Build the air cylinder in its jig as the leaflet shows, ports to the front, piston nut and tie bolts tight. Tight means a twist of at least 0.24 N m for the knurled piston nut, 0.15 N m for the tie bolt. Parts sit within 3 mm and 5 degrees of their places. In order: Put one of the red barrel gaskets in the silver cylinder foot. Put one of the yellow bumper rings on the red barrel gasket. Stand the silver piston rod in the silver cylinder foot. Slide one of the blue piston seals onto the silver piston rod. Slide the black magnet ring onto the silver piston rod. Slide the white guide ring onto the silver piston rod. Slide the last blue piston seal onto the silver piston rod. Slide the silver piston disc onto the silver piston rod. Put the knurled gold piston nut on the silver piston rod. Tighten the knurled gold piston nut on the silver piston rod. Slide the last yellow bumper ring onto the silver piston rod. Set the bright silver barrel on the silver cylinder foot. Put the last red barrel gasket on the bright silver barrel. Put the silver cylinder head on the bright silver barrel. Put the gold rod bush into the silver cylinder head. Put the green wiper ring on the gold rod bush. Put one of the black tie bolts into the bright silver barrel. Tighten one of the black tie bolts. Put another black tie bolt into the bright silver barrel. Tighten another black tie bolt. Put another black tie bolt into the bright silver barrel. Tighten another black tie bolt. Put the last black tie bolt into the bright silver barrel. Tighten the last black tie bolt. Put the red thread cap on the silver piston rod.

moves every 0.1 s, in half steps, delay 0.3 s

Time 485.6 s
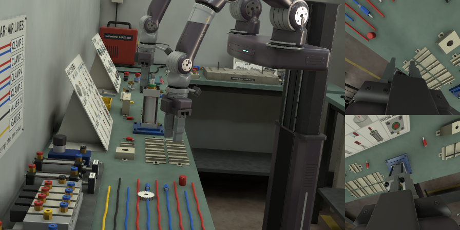C513 R479596767500600500509500600012e513479781 L509614649500600500442500582039e539497670

R508500510500614500500
R507500507501604498500
R508500506501568498500
R505500503500530500500
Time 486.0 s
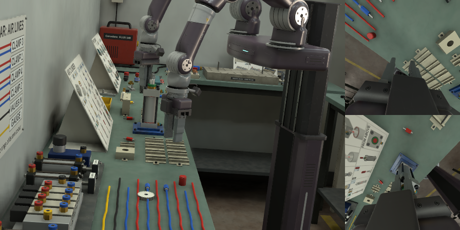C513 R479596768500600500583500556011e513478781 L509614649500600500442500582039e539497670

hold
hold
R505500503500502500514
R505500503500502500508
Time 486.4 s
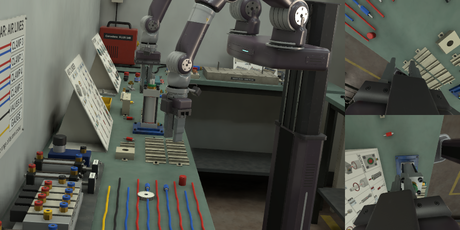C513 R480596769500600500598500519012e513478781 L509614649500600500442500582039e539497670

hold
R501498503
R499492502
R500462500
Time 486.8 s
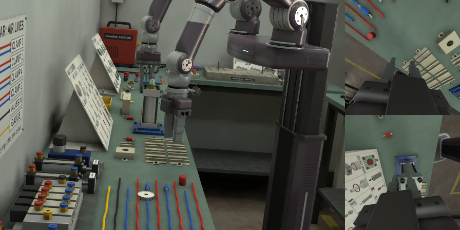C513 R480596769500600500598500518020e513478781 L509614649500600500442500582039e539497670

R503432499500496500500
R504434501500478500500
R504450501500456500500
R502466494501436498500
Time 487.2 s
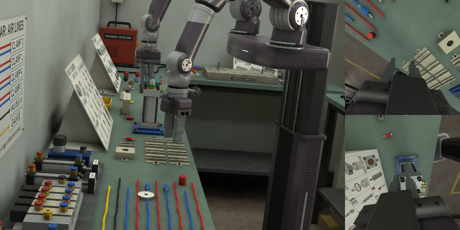C513 R480590769500600500598500518020e516472782 L509614649500600500442500582039e539497670

R499478487501422498500
R499486483500416500500
R502490482500414500504
R503492481500414500500
